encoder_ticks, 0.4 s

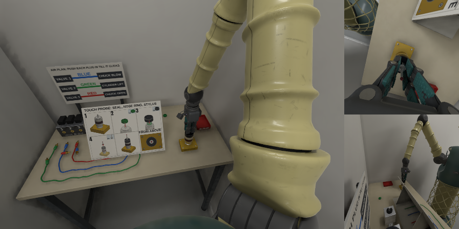R joints 153 26 -24 127 -30 -19 -70, 498 -498 149, 0 0 -100, 91 -42 0, 15. Torso joints 780. Base. Head -40 40. Camera 116 -55 738, 59 -49 -64, -64 -77 0
3786,2339,1771,3497,1711,1831,1248,15,780,0,0,2048,1598,2503

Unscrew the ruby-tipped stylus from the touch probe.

3781,2330,1769,3496,1753,1830,1297,27,780,0,0,2048,1600,2502
